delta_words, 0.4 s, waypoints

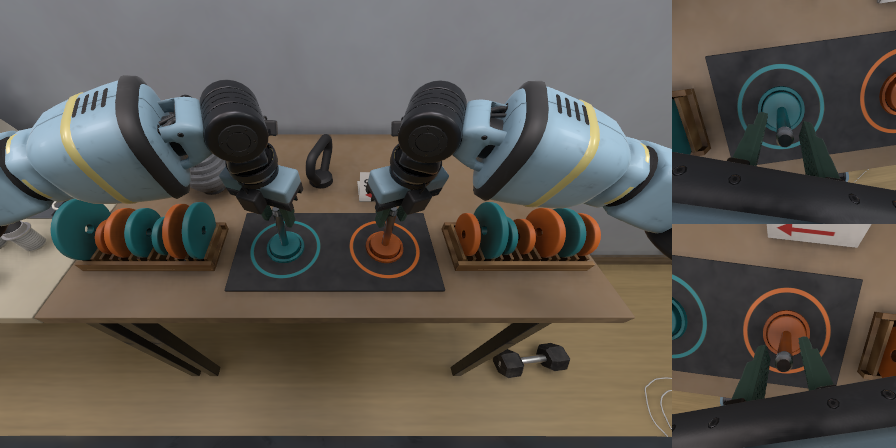R 102 370 329, -6 99 16, 94 0 34, 34. L -107 368 329, 7 98 16, 94 0 -35, 37. Base. Head 0 50. Camera 1252, 0 77 64, 100 0 0

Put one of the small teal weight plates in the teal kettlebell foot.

R right 1 up 14 tipaway 0 open 4 L left 1 up 14 B500500500
